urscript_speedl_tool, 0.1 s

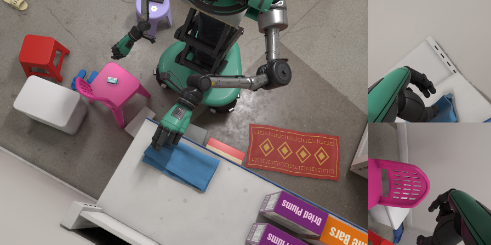R -333 1612 854, -77 61 17, -22 1 -98, 34, tips 15 13 125, 15 80 126, 7 43 74, -10 40 66, -21 39 60. L -57 1017 227, -36 70 -62, 35 71 61, 20, tips 15 -29 124, 23 -64 126, 6 -64 125, -10 -40 66, -21 -39 60. Camera 2189, 2 96 28, 100 -2 0

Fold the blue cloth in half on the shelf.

speedl(in_tool([0.000, 0.000, 0.000, 0.00, 0.00, 0.00]), a=5) # right
rq_move(165) # right
set_thumb([0.000, 0.000, 0.000]) # right
set_index([0.000, 0.000, 0.000]) # right
set_middle([0.000, 0.000, 0.000]) # right
set_ring([0.000, 0.000, 0.000]) # right
set_little([0.000, 0.000, 0.000]) # right
speedl(in_tool([-0.015, -0.044, -0.046, 0.00, 0.00, 0.00]), a=5) # left
rq_move(202) # left
set_thumb([0.000, 0.000, 0.000]) # left
set_index([0.000, 0.000, 0.000]) # left
set_middle([0.000, 0.000, 0.000]) # left
set_ring([0.000, 0.000, 0.000]) # left
set_little([0.000, 0.000, 0.000]) # left
